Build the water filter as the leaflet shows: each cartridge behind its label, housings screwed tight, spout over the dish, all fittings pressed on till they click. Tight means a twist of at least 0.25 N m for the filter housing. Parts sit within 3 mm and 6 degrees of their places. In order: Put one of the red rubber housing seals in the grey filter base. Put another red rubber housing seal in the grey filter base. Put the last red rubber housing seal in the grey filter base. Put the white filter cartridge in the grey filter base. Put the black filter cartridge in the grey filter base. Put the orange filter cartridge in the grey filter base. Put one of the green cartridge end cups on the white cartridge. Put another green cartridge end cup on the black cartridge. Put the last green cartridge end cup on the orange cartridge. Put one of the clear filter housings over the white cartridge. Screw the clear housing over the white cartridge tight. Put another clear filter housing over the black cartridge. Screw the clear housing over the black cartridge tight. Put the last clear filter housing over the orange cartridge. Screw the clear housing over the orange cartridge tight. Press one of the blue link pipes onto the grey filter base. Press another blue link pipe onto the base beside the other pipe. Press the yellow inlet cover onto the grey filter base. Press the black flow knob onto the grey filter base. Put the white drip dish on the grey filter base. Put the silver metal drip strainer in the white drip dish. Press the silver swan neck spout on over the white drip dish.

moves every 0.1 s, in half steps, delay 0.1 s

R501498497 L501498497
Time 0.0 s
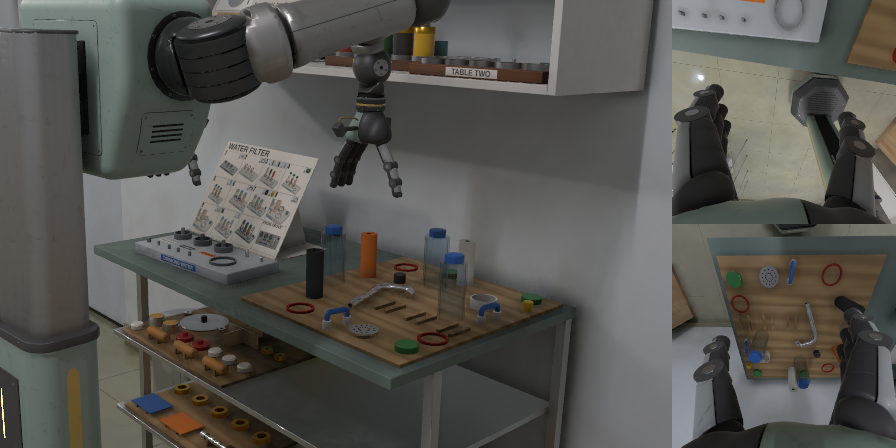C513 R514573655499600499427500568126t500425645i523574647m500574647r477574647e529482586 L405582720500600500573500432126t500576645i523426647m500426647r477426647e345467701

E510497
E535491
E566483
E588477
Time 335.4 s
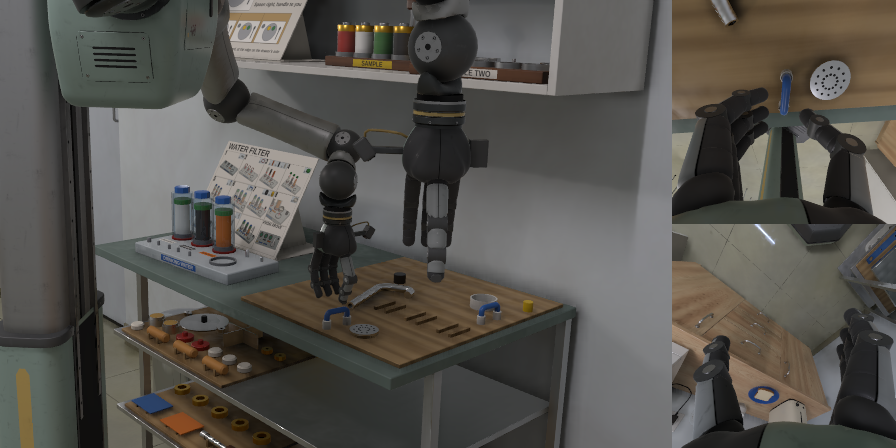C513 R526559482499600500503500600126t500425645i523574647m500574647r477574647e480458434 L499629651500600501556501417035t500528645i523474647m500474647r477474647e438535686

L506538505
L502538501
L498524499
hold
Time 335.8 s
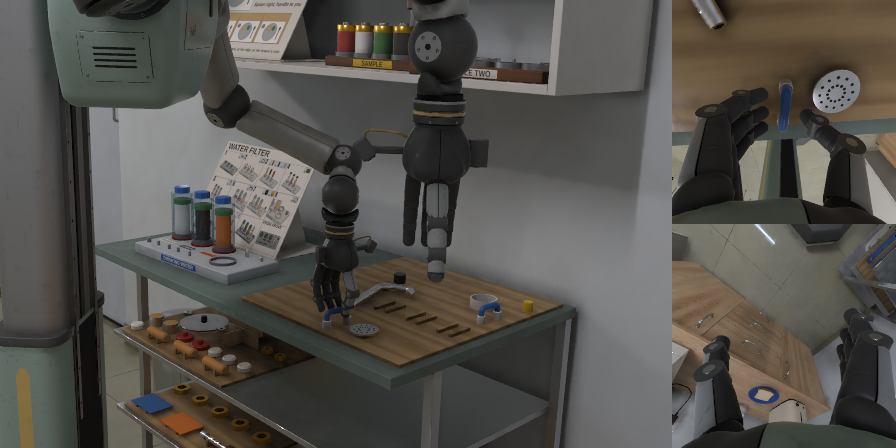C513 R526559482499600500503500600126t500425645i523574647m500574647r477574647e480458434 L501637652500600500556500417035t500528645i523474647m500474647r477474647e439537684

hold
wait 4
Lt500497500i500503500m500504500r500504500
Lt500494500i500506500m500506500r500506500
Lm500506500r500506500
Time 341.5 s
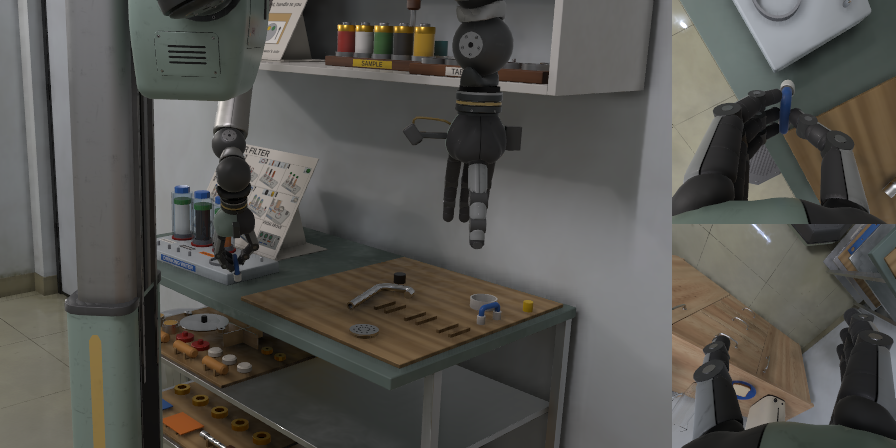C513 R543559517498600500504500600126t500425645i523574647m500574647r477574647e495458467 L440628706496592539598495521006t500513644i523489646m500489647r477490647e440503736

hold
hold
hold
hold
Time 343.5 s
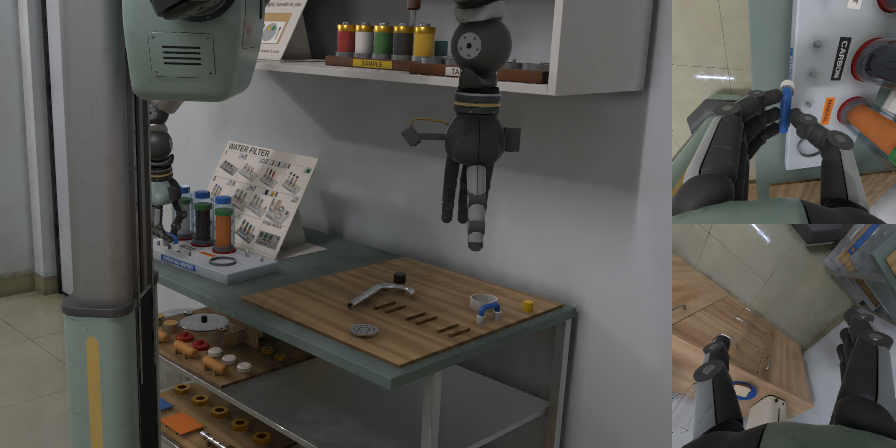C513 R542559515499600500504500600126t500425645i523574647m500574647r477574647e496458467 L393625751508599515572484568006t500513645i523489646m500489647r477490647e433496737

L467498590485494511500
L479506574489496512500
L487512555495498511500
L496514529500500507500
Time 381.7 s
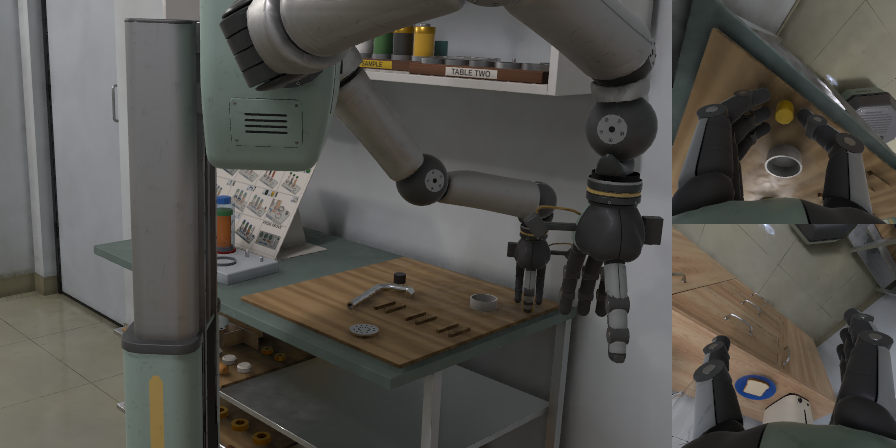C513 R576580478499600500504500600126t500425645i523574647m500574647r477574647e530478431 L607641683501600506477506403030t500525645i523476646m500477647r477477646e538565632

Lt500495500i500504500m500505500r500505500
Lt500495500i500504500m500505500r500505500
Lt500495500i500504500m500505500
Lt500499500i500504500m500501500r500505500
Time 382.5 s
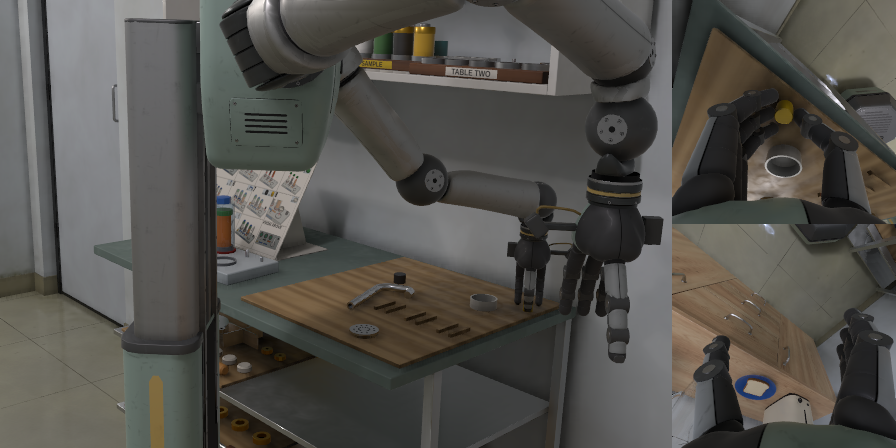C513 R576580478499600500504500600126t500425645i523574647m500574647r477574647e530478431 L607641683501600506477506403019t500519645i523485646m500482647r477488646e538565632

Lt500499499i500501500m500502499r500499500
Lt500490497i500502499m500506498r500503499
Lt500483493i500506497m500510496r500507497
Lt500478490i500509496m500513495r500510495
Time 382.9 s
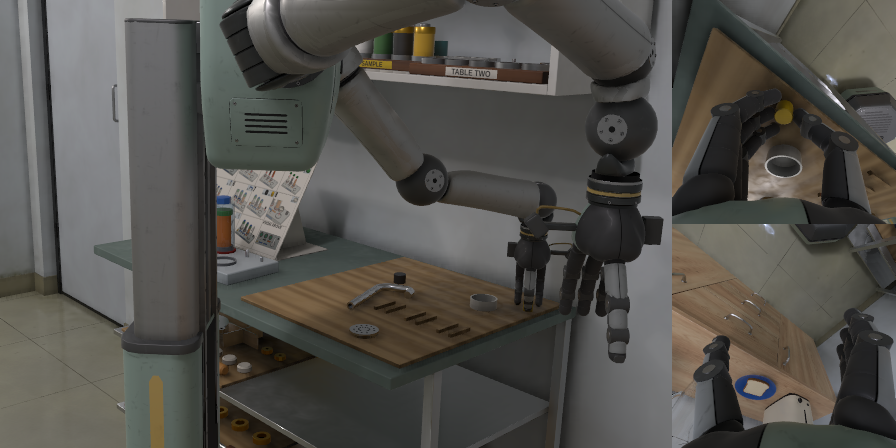C513 R576580478499600500504500600126t500425645i523574647m500574647r477574647e530478431 L607641683501600506477506403018t500519645i523488646m500483647r477489646e538565632

Lt500482492i500507497m500514495r500508497
Lm500518493
Lt500488495i500502500m500522493
Lm500523492
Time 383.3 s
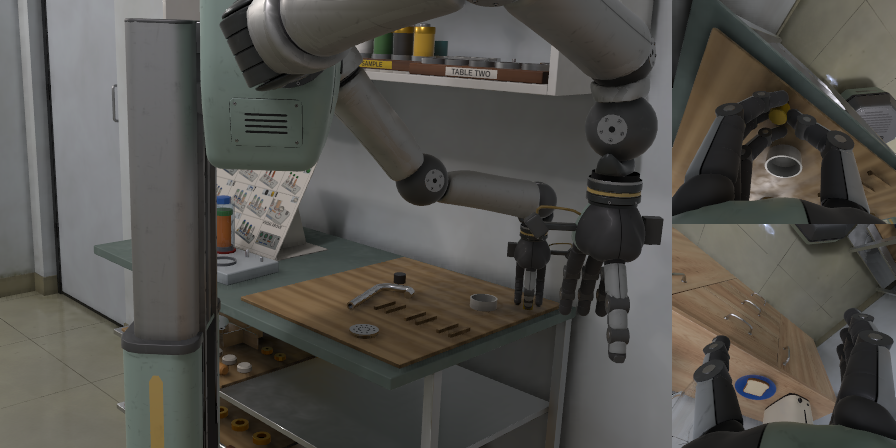C513 R576580478499600500504500600126t500425645i523574647m500574647r477574647e530478431 L607641683501600506477506403014t500511642i523496643m500478648r477499643e538565632

Lr500501500
hold
L496490502
L493472503t500487495i500501500m500523492r500501500
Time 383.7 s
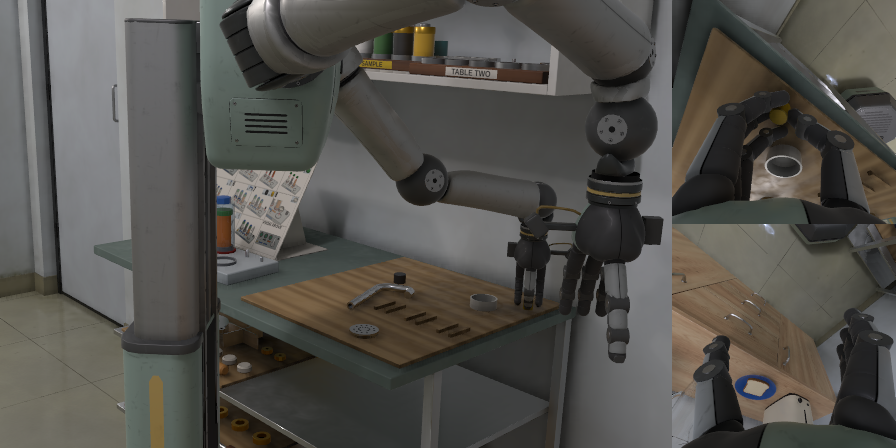C513 R576580478499600500504500600126t500425645i523574647m500574647r477574647e530478431 L607641683501600506477506403015t500511643i523496643m500479648r477499643e538565632

L481458513500498503500
L461454526499498504500
L436458540496496505500
L409464555496496505500
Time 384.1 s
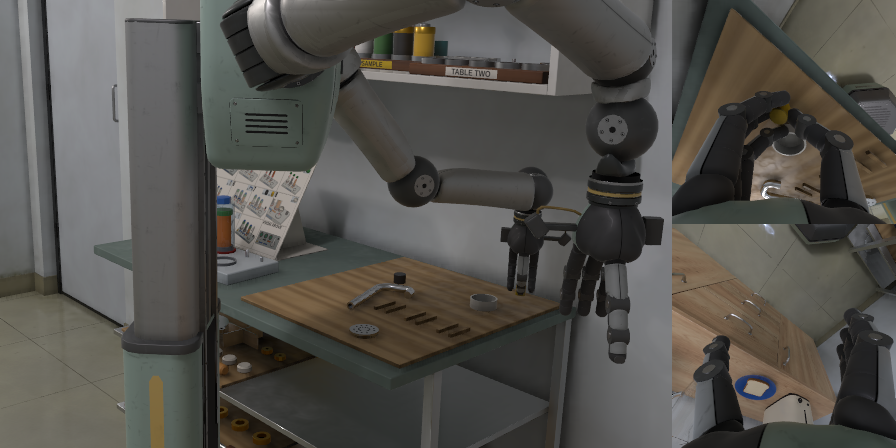C513 R576580478499600500504500600126t500425645i523574647m500574647r477574647e530478431 L601632687499600506478506403014t500512644i523497643m500479648r477500643e534567636

L391476562496496505500
L379490565495498504500t500489495
L377498564495498504500t500489496
L376504563496498502500t500490496
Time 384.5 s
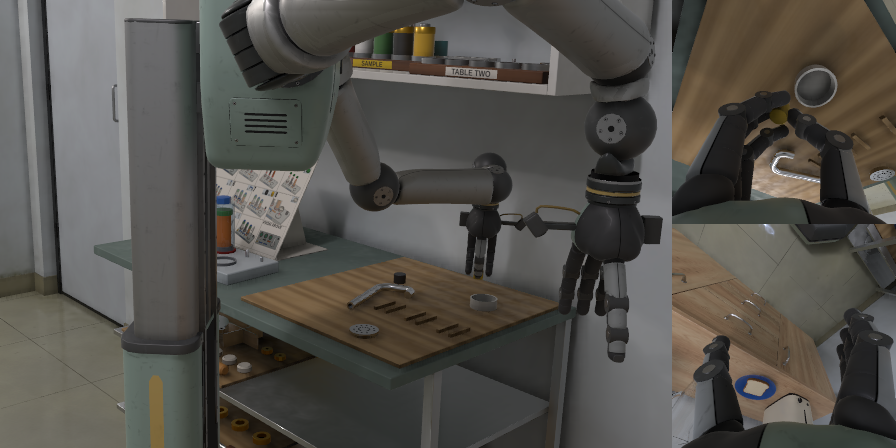C513 R576580479499600500504500600126t500425645i523574647m500574647r477574647e530478431 L577629700497600503480502402014t500512644i523497643m500479648r477500643e516572650

L376506559497498500500m500522492r500499500
L377506552497498498500i500499501m500521493r500499501
L372504551t500490496m500520493
L371502545501498498500t500491496r500499501
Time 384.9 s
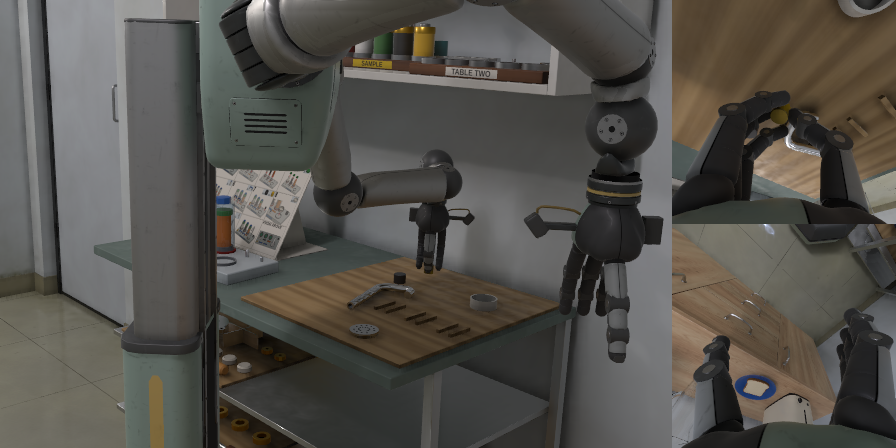C513 R576580479499600500504500600126t500425645i523574647m500574647r477574647e530478431 L550630712498600500481500402015t500512644i523497643m500480648r477500643e498576653

L370500540503498500500i500499500m500519493
L368498533503498502500t500492497m500518494r500499500
L366494529505498504500t500492497m500519493
L369492521505496504500e432502488
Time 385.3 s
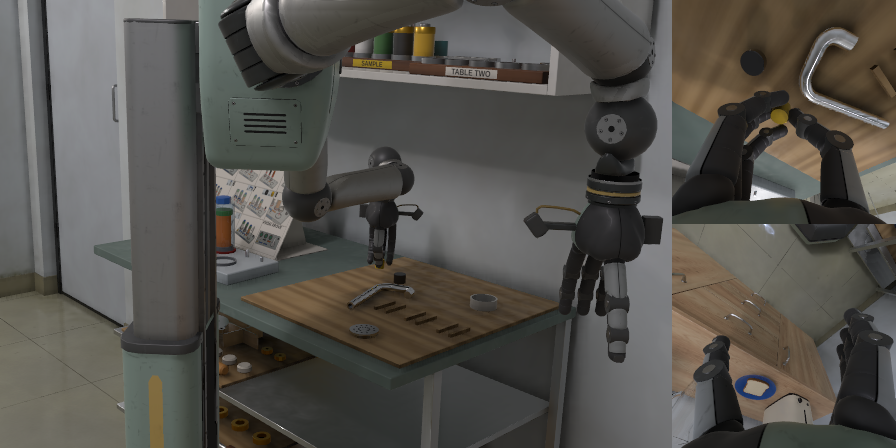C513 R576580479499600500504500600126t500425645i523574647m500574647r477574647e530478431 L522630721498600502483502402015t500513644i523496644m500480648r477499644e483579650

L367488517506494505500e433500486
L365486513506496505500m500519493e435500480
L368482508506496505500e443498476
L369480504506494505500e447496474
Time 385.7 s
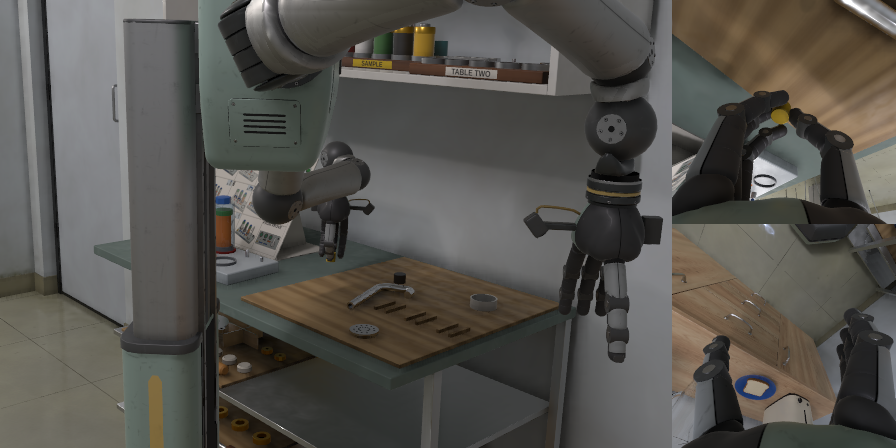C513 R576580479499600500504500600126t500425645i523574647m500574647r477574647e530478431 L493628724496600507486506401015t500513645i523496644m500481648r477498644e469580646

L367478500506494505500e452496475
L368476498506496505500
L369472497506496505500
L369472494505494504500
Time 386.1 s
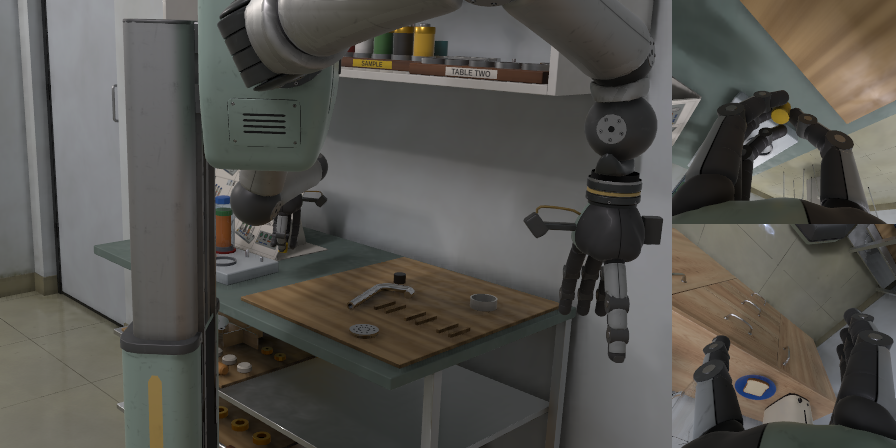C513 R576580479499600500504500600126t500425645i523574647m500574647r477574647e530478431 L464623725493599511489511401015t500513645i523496644m500481648r477498644e459579640

L370470492506494502500
L378472491506496502500
L395476491504496501500e486494499
L415482491503496500500e488494506
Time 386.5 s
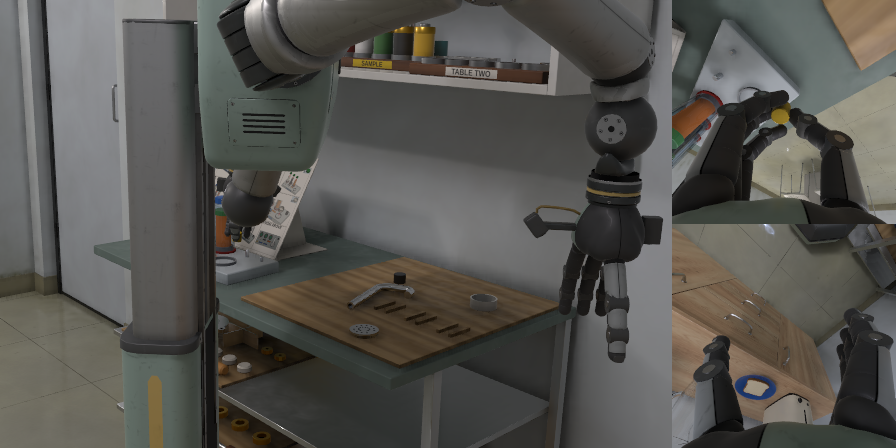C513 R576580479499600500504500600126t500425645i523574647m500574647r477574647e530478431 L437616723492599515493515401015t500513645i523496644m500481648r477498644e455579637

L442486495503498500500e494496505
hold
L494498501
hold
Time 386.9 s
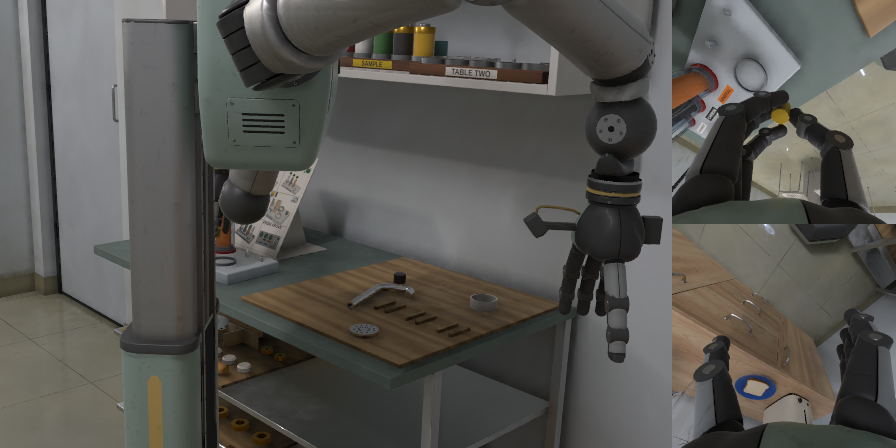C513 R576580479499600500504500600126t500425645i523574647m500574647r477574647e530478431 L428614722493598517494516402015t500513645i523496644m500481648r477498644e454578638

L498500499
hold
hold
L498502499
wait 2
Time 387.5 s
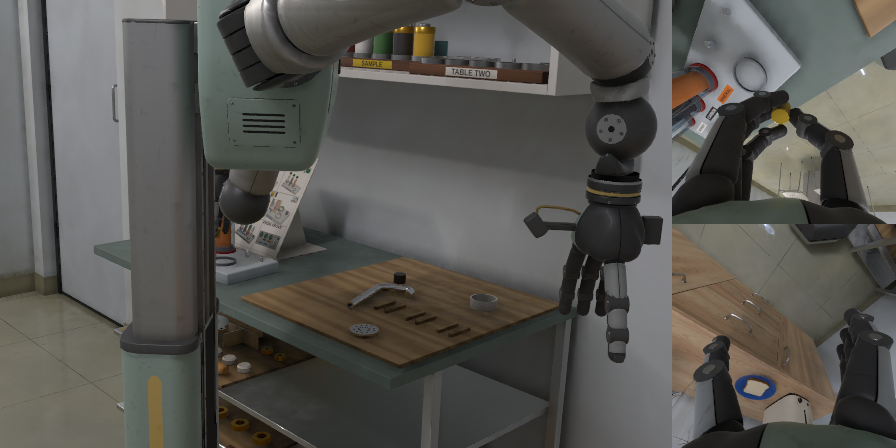C513 R576580479499600500504500600126t500425645i523574647m500574647r477574647e530478431 L428614722492598517494516402015t500513645i523496644m500481648r477498644e454578637

hold
B498502500
Lt500492497m500520492 B492508500
B483518500
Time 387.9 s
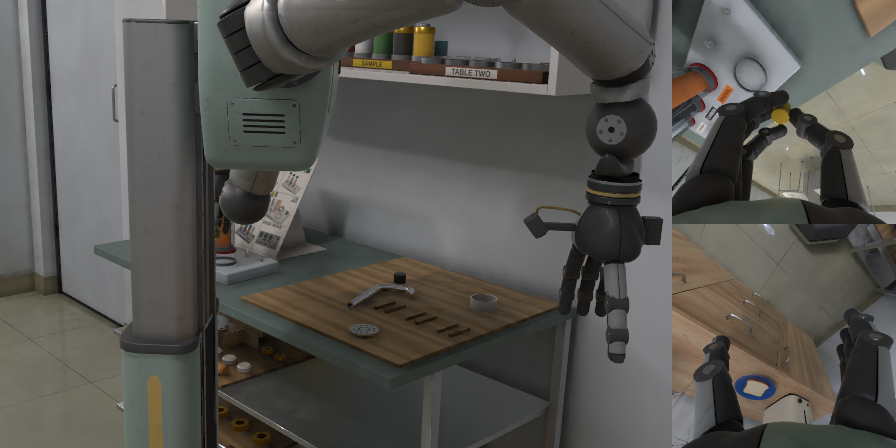C513 R576580479498600500504500600126t500425645i523574647m500574647r477574647e530478431 L427614722492598517494516402015t500513645i523496644m500481648r477498644e454578638

B474527499
B467535499
B462540500
Lt500490496 B457544500
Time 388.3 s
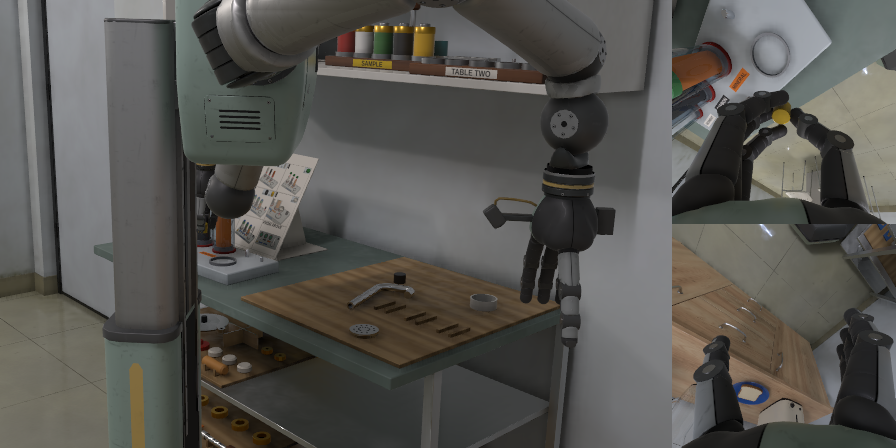C513 R564580492499600500504500600126t500425645i523574647m500574647r477574647e520478442 L416615736493598517494516402015t500514645i523496644m500482647r477498644e445578649

B456545499
B457544499
B460542500
B465537500
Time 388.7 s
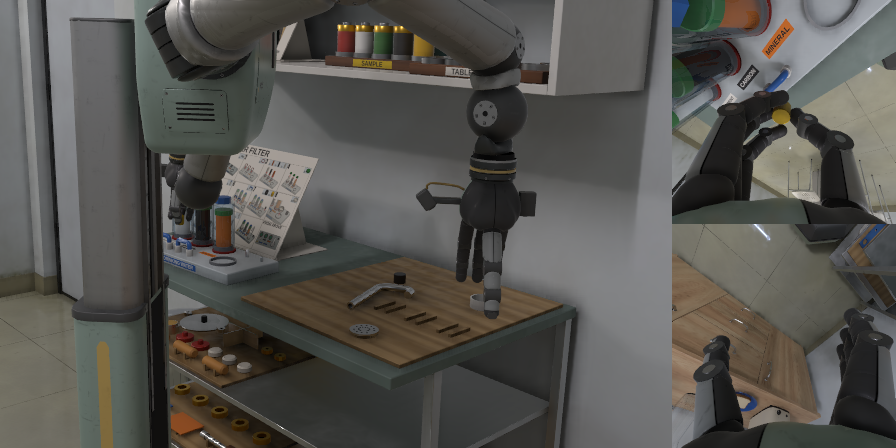C513 R545579512499600500504500600126t500425645i523574647m500574647r477574647e501478462 L398615756493598517494516402015t500514645i523496644m500482647r477498644e426578669

B470531499
B478523499
B486515500
hold
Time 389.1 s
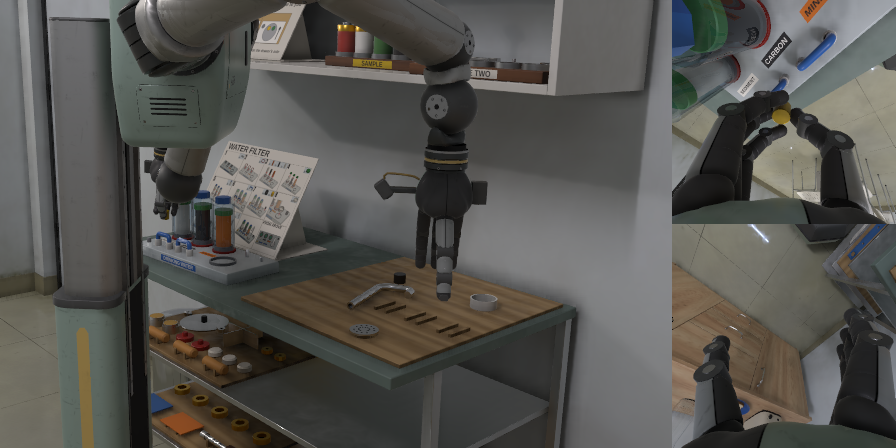C513 R534579526499600500504500600126t500425645i523574647m500574647r477574647e489478476 L386615770493598516494516401015t500514645i523496644m500482647r477498644e414578683

hold
L500496497 B500500500
L474506519497504498500
L447520543493506493500
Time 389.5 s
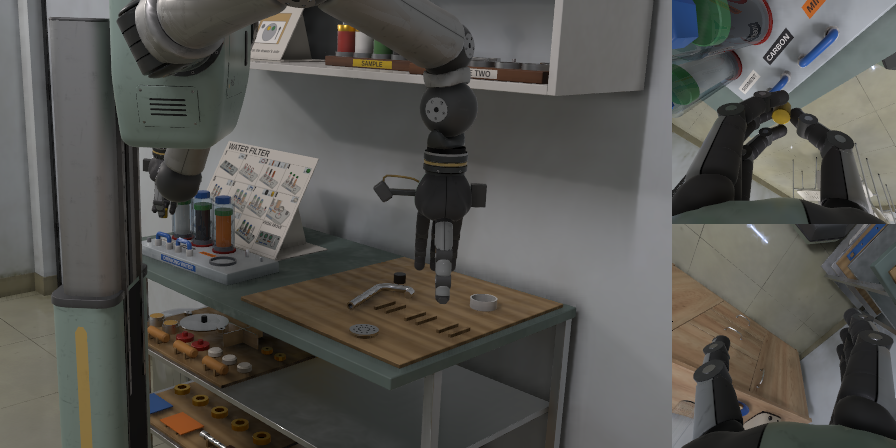C513 R534580525498600500504500600126t500425645i523574647m500574647r477574647e487478478 L386614770493598517493516402015t500514645i523496644m500482647r477498644e412578685

L430528556490508490500
L433530560491510491500
L452536557493512495500
L474542550494512498500
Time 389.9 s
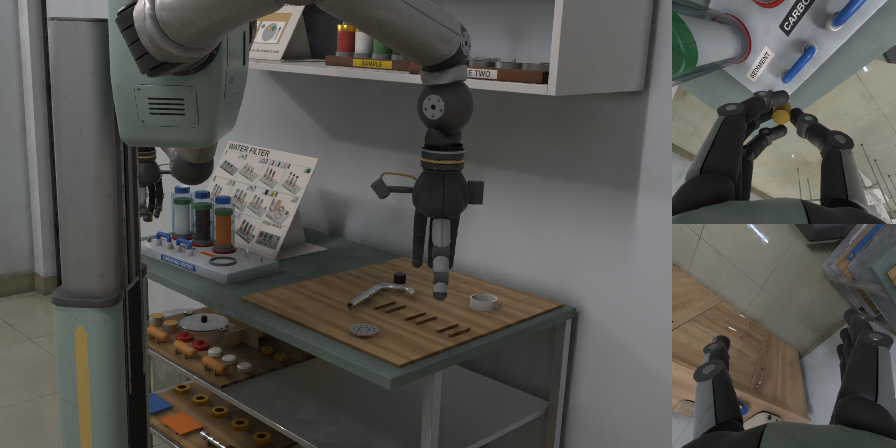C513 R533579526499600500504500600126t500425645i523574647m500574647r477574647e487478478 L372621782501599510488510401015t500514645i523496644m500482647r477498644e416572704

L491544533498512503500
L502542518502510504500
L501528506
L497508500
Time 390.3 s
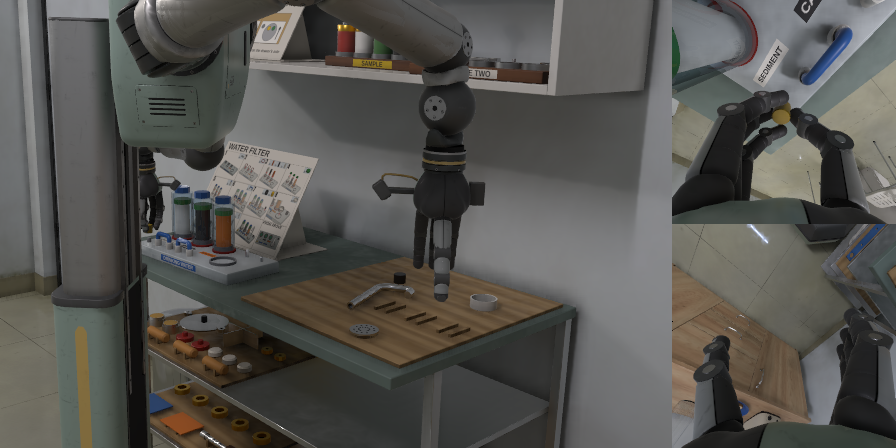C513 R534580526499600500504500600126t500425645i523574647m500574647r477574647e487478478 L371630789501600508480508402015t500514645i523496644m500482647r477498644e420566715

hold
L498498499502500501500
L498498499
hold
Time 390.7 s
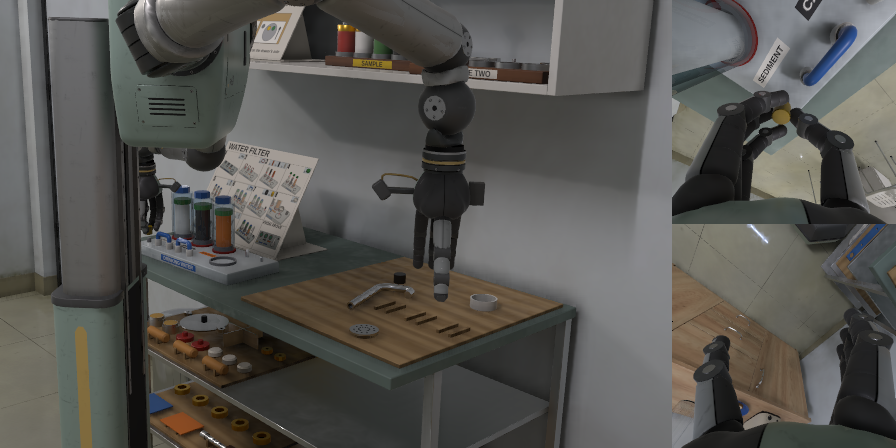C513 R534580526499600500504500600126t500425645i523574647m500574647r477574647e487478478 L371631789500600509480509403015t500514645i523496644m500482647r477498644e421566715

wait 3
L500500497
L501502496499500502500
L502506497
L500508497
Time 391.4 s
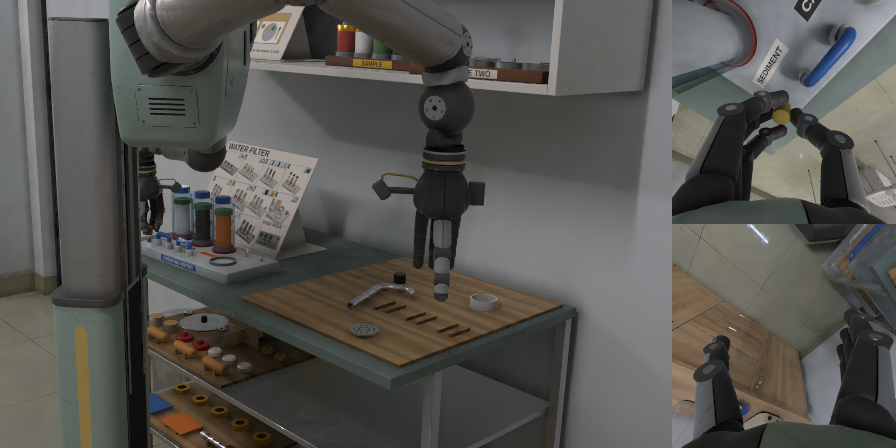C513 R534580526499600500504500600126t500425645i523574647m500574647r477574647e487478478 L371631789500600509480509402015t500514645i523496644m500482647r477498644e421567715

L500510497
L498510499
L498510499502500501500
L497508498
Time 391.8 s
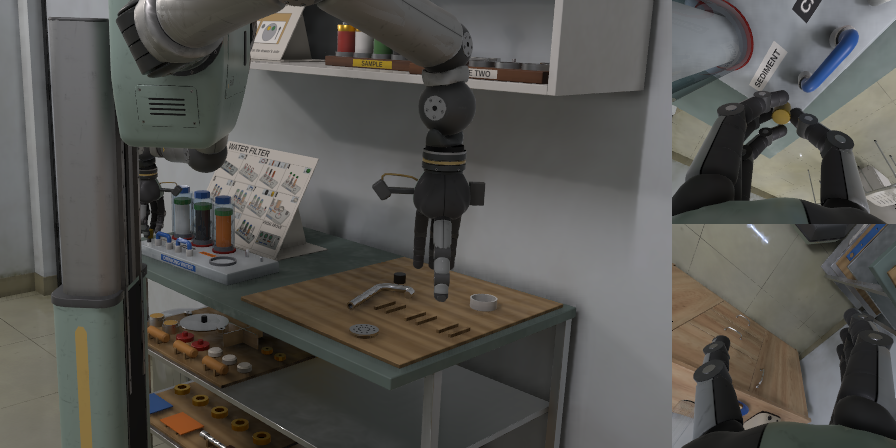C513 R534580526499600500504500600126t500425645i523574647m500574647r477574647e487478478 L372633788500600508479508402015t500514645i523496644m500482647r477498644e422567715

L497508498
L498510499
L498510499
L498508499
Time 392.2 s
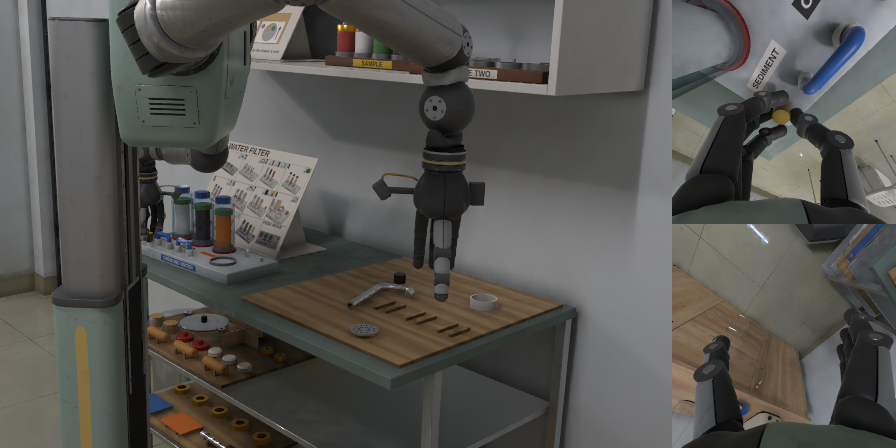C513 R534580526499600500504500600126t500425645i523574647m500574647r477574647e487478478 L372636788499600509479509403015t500514645i523496644m500481647r477498644e423567715

L498506499
L498506499
Lm500520492r500501500
hold
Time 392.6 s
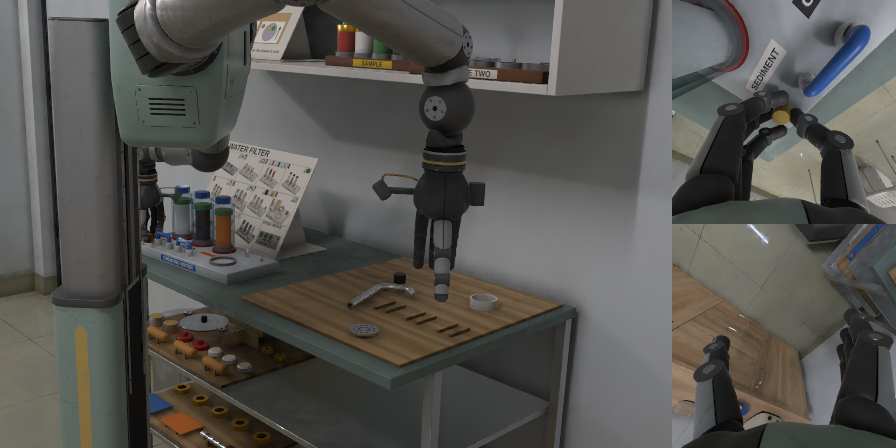C513 R534580526499600500504500600126t500425645i523574647m500574647r477574647e487478478 L372636788499600509479509403015t500514645i523496644m500482647r477499644e423567715

Lt500490496
Lt500495498m500510497
L498502499t500499500m500500501r500499500
Lt500501500i500499500m500499500
Lr500498500
Lt500501500i500498500m500500499r500498500
Lt500501499i500498500m500499499r500497500
L498498499t500505500i500494501m500496500r500494501
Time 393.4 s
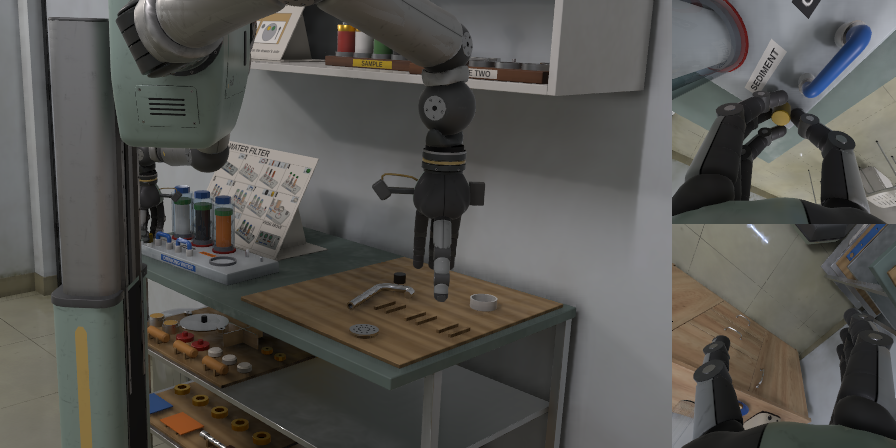C513 R534580526499600500504500600126t500425645i523574647m500574647r477574647e487478478 L372637788499600509479509403019t500516645i523495644m500479647r477497644e423567715

Lt500510499i500487502m500492499r500485502
Lt500512500i500483503m500491500r500481503
Lt500509500i500485502r500483502
Lt500505500m500498500r500489501
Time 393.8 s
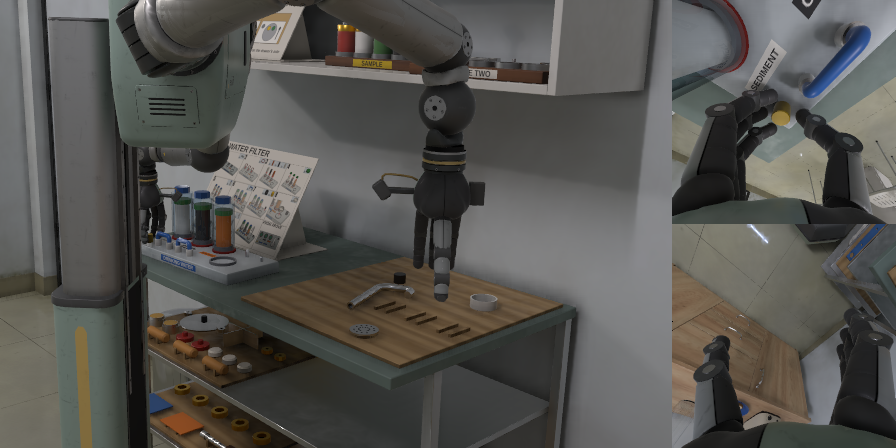C513 R534580526499600500504500600126t500425645i523574647m500574647r477574647e487478478 L372637788499600509479509403035t500525645i523481646m500472647r477482646e423567715

L498498499t500501500i500496500m500502499r500496500
L498480499t500503500i500495500m500499500r500495500
L498458496501502498500t500506500i500493500m500495500r500493500
L497442483511508491500t500507500i500492500m500494500r500492500
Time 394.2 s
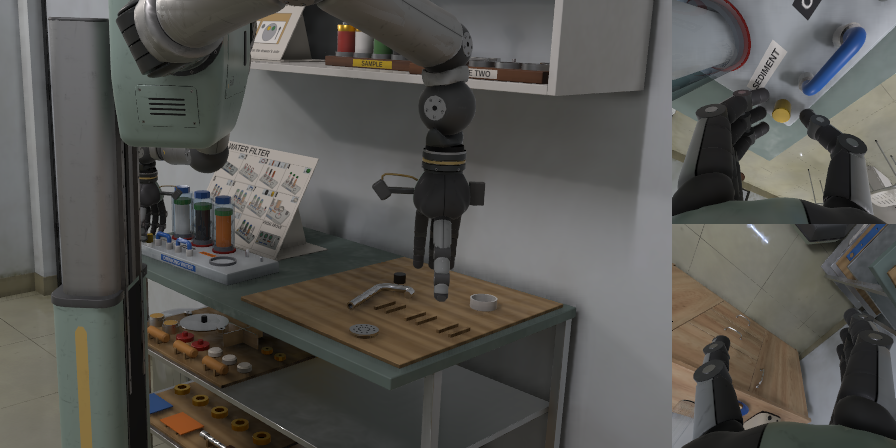C513 R534580526499600500504500600126t500425645i523574647m500574647r477574647e487478478 L372634788499600509479509403039t500528645i523474646m500471647r477474646e423567715

L498438464522514486500m500496500
L517428448529522487500m500499500
L541424439533526489500
L568422436530526497500e554544428
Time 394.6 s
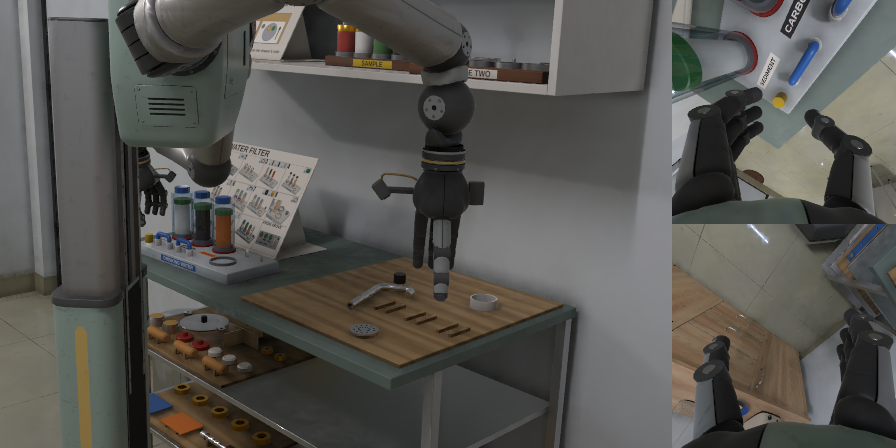C513 R534580526499600500504500600126t500425645i523574647m500574647r477574647e487478478 L375619781510596526469528409050t500534645i523467646m500467647r477468646e426574706

L588424442522526503500
L602430450513524509500
L610438456508522513500
L620450463502522514500
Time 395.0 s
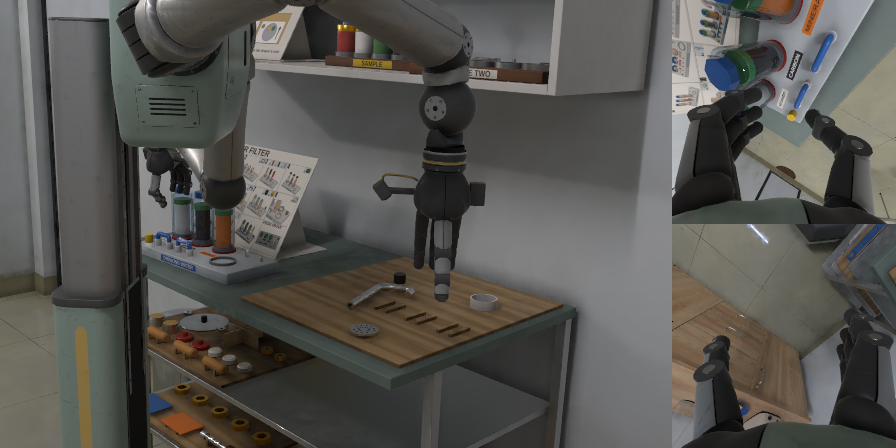C513 R534580526499600500504500600126t500425645i523574647m500574647r477574647e487478478 L391605770511592538454539420050t500534645i523467646m500467647r477467646e436582688

L625464469498524513500
L630482473494526515500e458504431
L630498477491528513500e450498452
L631512475489530512500
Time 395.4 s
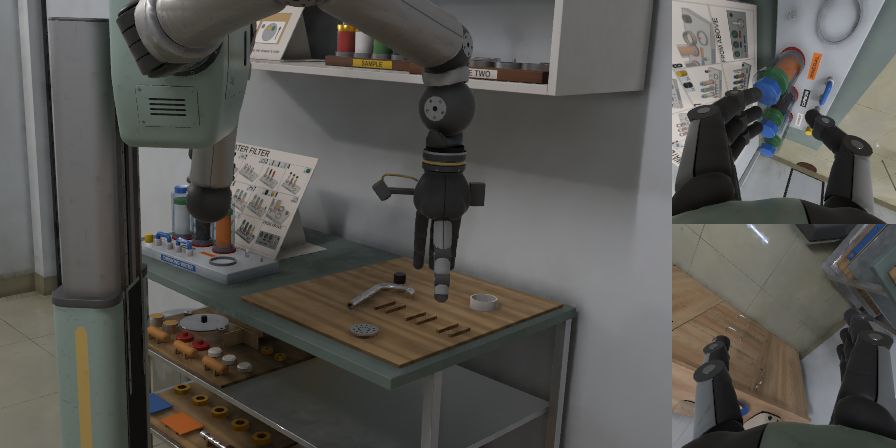C513 R534580525499600500504500600126t500425645i523574647m500574647r477574647e487478478 L422597762506594535434530431050t500534645i523467646m500467647r477467646e431585669

L632520477489534509500
L630528477488536506500
L628532476489538505500
L627534473489540502500
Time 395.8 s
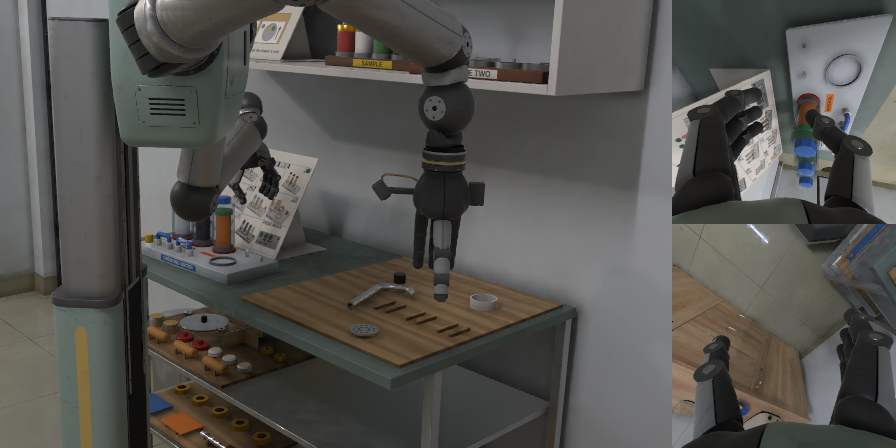C513 R534580526499600500504500600126t500425645i523574647m500574647r477574647e487478478 L451602756506597525417519448050t500534645i523467646m500467647r477467646e424584666

L626536472487540501500
L627536470487542501500
L625536469488542499500
L626536467489544502500e554504521
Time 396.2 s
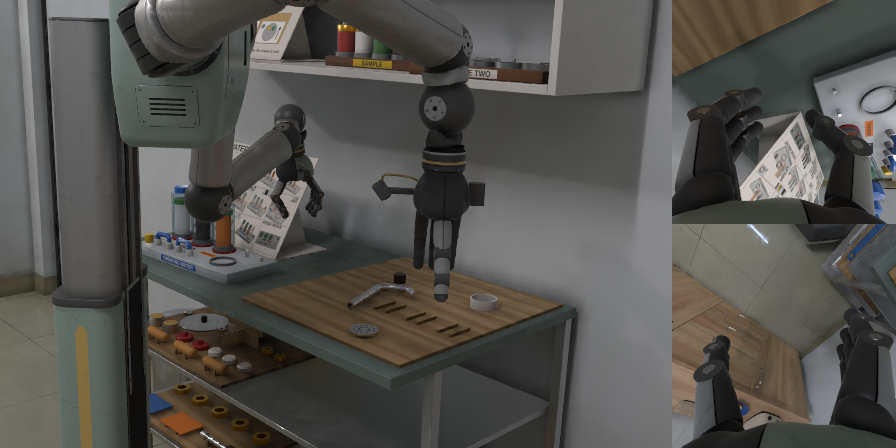C513 R534580526499600500504500600126t500425645i523574647m500574647r477574647e487478478 L478609750510599514404513473050t500534645i523467646m500467647r477467646e431585669

L625534466489544502500e557500526
L619534464489542502500
L621534461490540503500
L622536457493540503500
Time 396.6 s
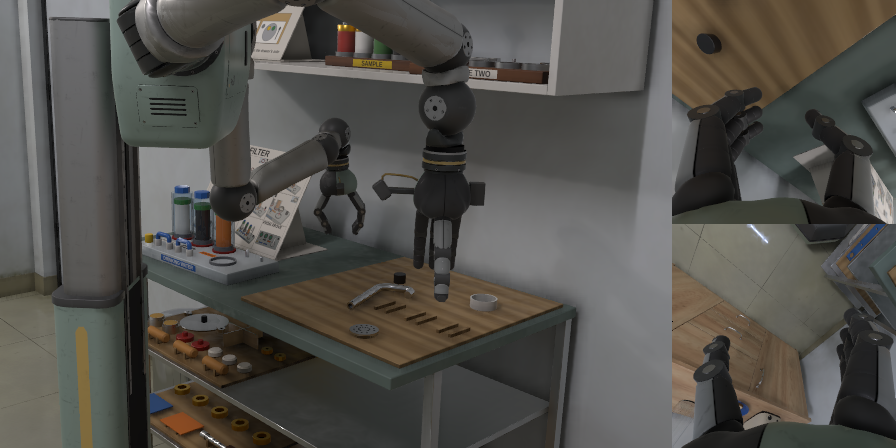C513 R534580526499600500504500600126t500425645i523574647m500574647r477574647e487478478 L506617742509600502401509505050t500534645i523467646m500467647r477467646e443585674

L617538456496540502500
L602538460499534502500
L584540464500528500500
L559540473500522500500
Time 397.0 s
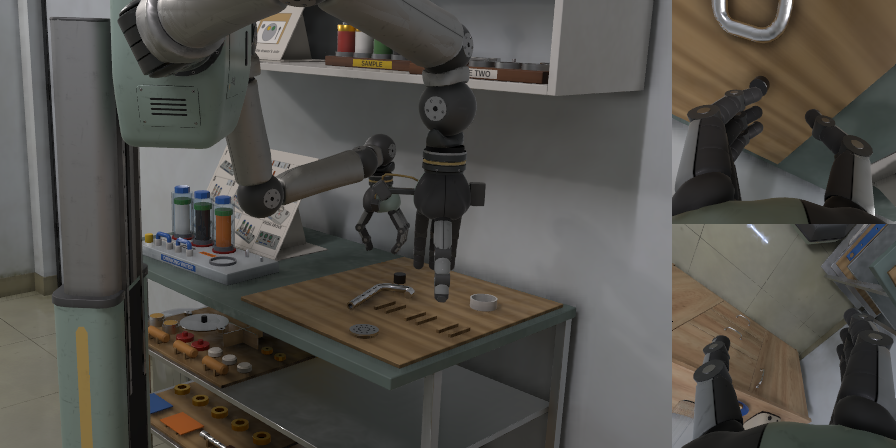C513 R534580526499600500504500600126t500425645i523574647m500574647r477574647e487478478 L530626733506600498405507531050t500534645i523467646m500467647r477467646e457584677

L536536481500514500500
L517522490501506498500
L505508496500502497500
hold
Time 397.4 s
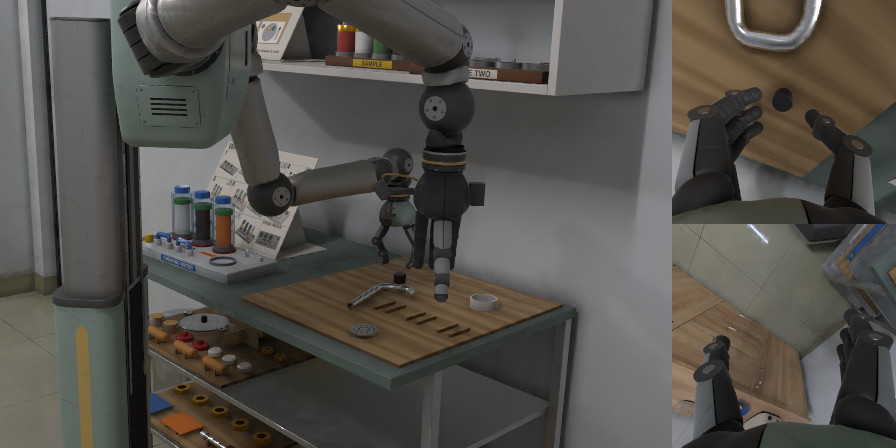C513 R534580526499600500504500600126t500425645i523574647m500574647r477574647e487478478 L538632729506600497409506540050t500534645i523467646m500467647r477467646e463583676

hold
hold
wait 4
L496498502
hold
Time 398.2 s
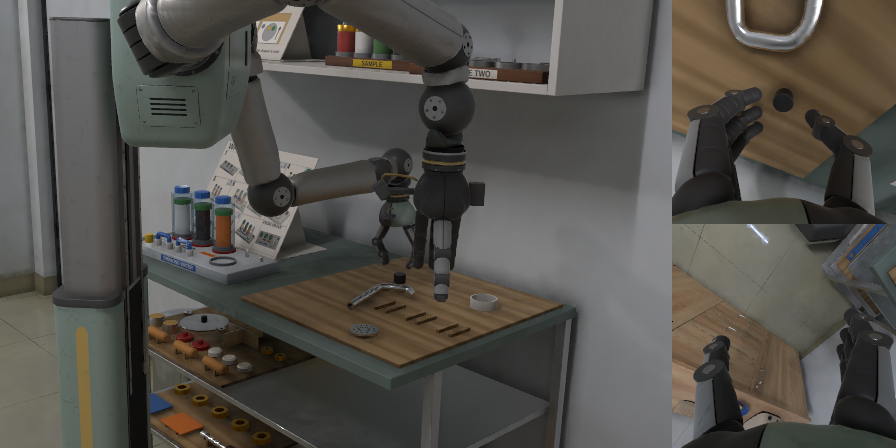C513 R534580526499600500504500600126t500425645i523574647m500574647r477574647e487478478 L538633729506600497409507540050t500534645i523467646m500467647r477467646e463583676

hold
hold
L499516502
L499534502
L499540502
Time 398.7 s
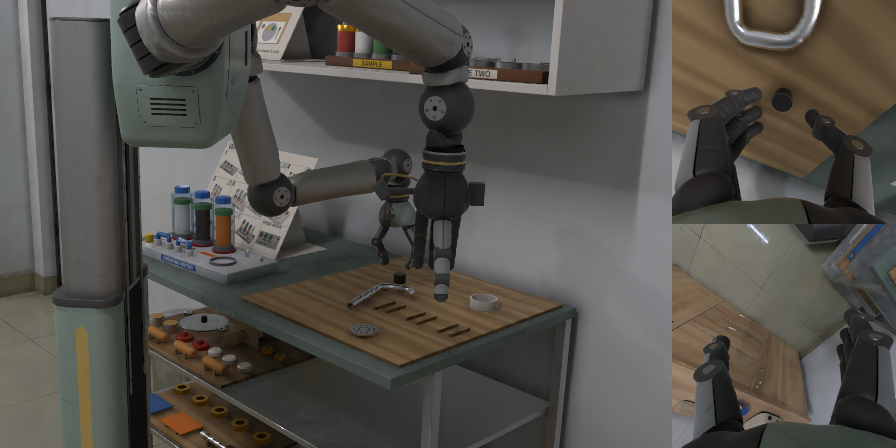C513 R534580526499600500504500600126t500425645i523574647m500574647r477574647e487478478 L537633729506600497409507540050t500534645i523467646m500467647r477467646e463583675

L499532502
L499518502
hold
hold
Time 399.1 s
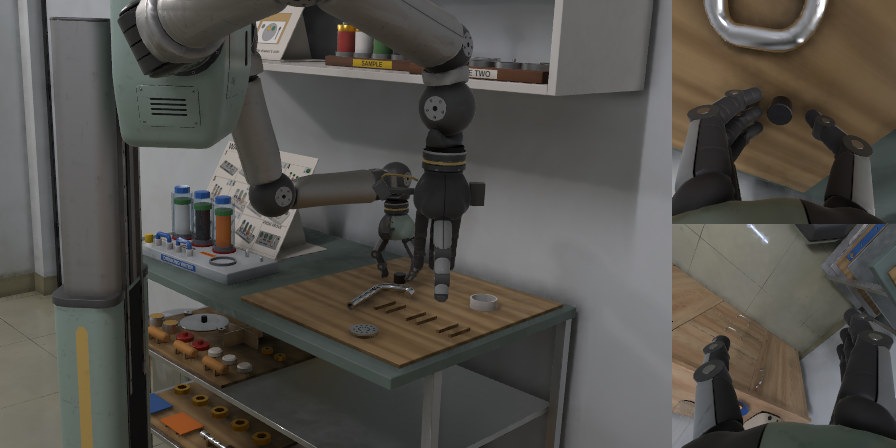C513 R534580526499600500504500600126t500425645i523574647m500574647r477574647e487478478 L538641730506600497409507540050t500534645i523467646m500467647r477467646e464583675

hold
hold
L498500499
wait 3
Lt500497500i500503500m500504500r500503500
Lt500493500i500507500m500507500r500507500
Lt500490500i500510500m500510500r500510500
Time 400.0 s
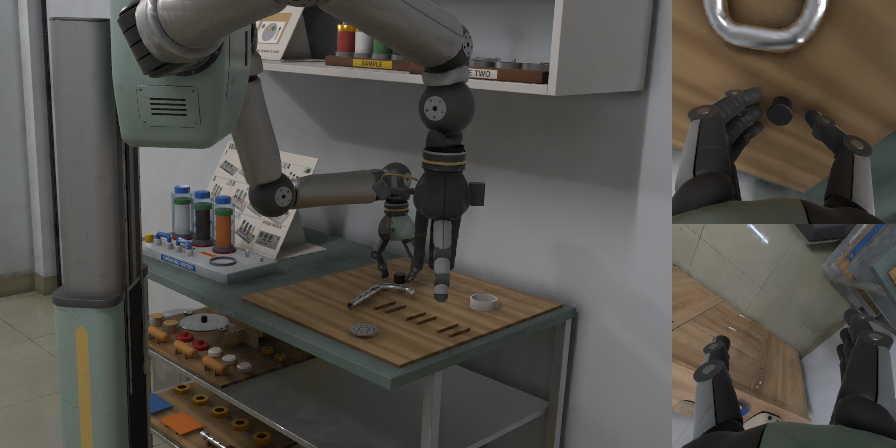C513 R534580526499600500504500600126t500425645i523574647m500574647r477574647e487478478 L538641730506600497409507540048t500534645i523468646m500468647r477468646e463583674

Lt500488500i500512500m500511500r500511500
Lt500488500i500512500m500512500r500512500
Lt500496500i500501500m500501500r500501500
Lt500494498i500502499m500503499r500502499
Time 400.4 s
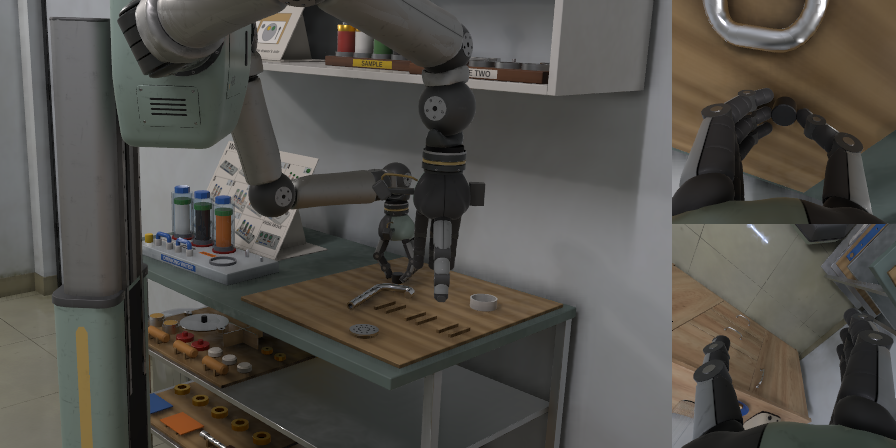C513 R534580526499600500504500600126t500425645i523574647m500574647r477574647e487478478 L538641730506600497409507540026t500523645i523481647m500479647r477481647e463583674

Lt500487495i500504498m500508497r500504498
Lt500481492i500509497m500513496r500509497
Lm500514495
Lt500484493i500507498m500518494r500507498
